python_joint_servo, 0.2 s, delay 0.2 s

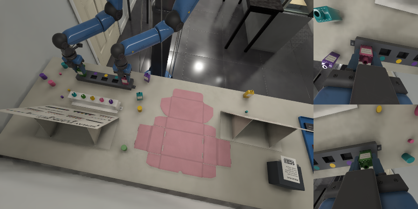R joints 37 5 87 0 -91 -37, 389 -445 77, 0 0 -100, 1 -100 0, 37. L joints -50 22 63 0 -85 50, 389 -156 78, 0 0 -100, 0 -100 0, 37. Torso joints 845. Base. Camera 892 94 827, -44 -3 -90, -18 98 6
right.servo_j([0.638, 0.083, 1.511, 0.000, -1.596, -0.645])
right.gripper.move(0.037)
left.servo_j([-0.877, 0.384, 1.099, 0.001, -1.481, 0.881])
left.gripper.move(0.037)
torso.move(0.845)
base.move(0.000, 0.000, 0.000)

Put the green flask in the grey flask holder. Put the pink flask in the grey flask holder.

right.servo_j([0.638, 0.086, 1.465, 0.000, -1.553, -0.644])
right.gripper.move(0.028)
left.servo_j([-0.877, 0.390, 1.046, 0.000, -1.437, 0.882])
left.gripper.move(0.028)
